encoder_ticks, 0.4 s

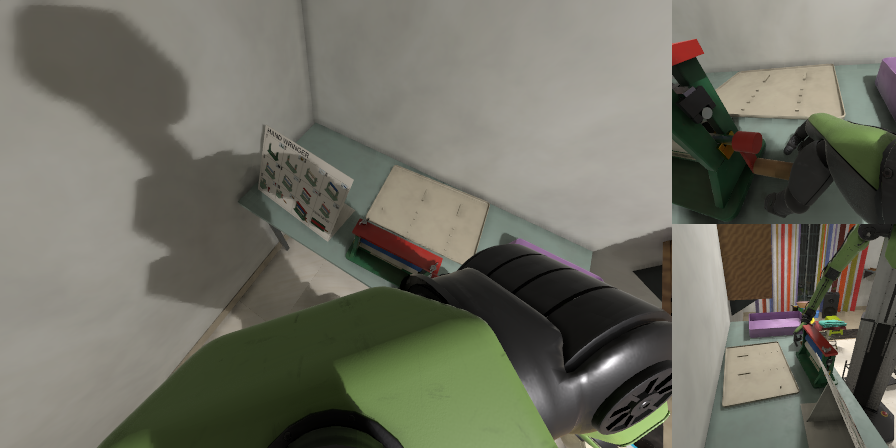R joints -41 33 60 26 97, 149 -419 35, 40 51 -76, 66 -73 -14, 40, tips 15 9 124, 15 85 125, 6 44 70, -10 41 62. Torso joints 896. Base. Camera 109 -19 870, 42 -13 -90, -29 -96 0
1585,2427,2732,2347,3147,40,15,9,124,15,85,125,6,44,70,-10,41,62,896,0,0,2048

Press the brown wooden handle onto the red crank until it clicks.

1573,2440,2731,2359,3161,39,15,10,124,15,85,125,6,44,73,-10,41,66,896,0,0,2048
